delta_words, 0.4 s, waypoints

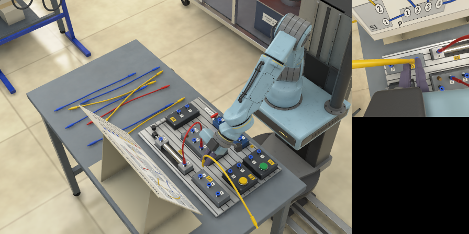R 37 1249 920, -57 76 -32, -56 -6 83, 9. Base. Camera 1398, -4 74 67, 100 5 0

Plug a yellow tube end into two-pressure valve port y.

R left 11 down 54 away 8 tipnear 3 tipright 2 close 9 B500500500
